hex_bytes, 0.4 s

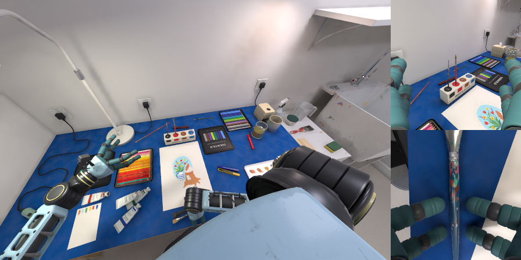R -4 727 116, 0 100 0, -38 0 92, 20, tips 19 -18 109, 19 18 109, -19 18 109, -19 -18 109. L -285 445 296, 55 0 83, 83 0 -55, 112, tips 19 66 131, 19 -66 131, -19 -66 131, -19 66 131. Base. Head -34 49. Camera 720, 0 75 66, 100 0 0

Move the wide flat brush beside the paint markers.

7FF7FC805800800800F828008557FE8007B17FF8007AF7FC80084F7FE800800800800800800000800800800800800800800800800800800800800800800800800
